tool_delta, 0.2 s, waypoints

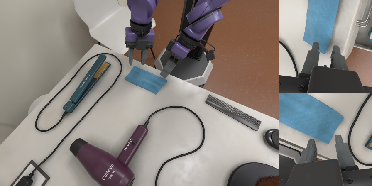R -60 420 354, -22 95 -23, -96 -26 -14, 37. L 52 437 303, -48 84 -26, 43 48 76, 25. Camera 1241, -10 89 44, 99 12 0

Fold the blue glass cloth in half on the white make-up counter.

R500500500500500500500 L500501500500500500500
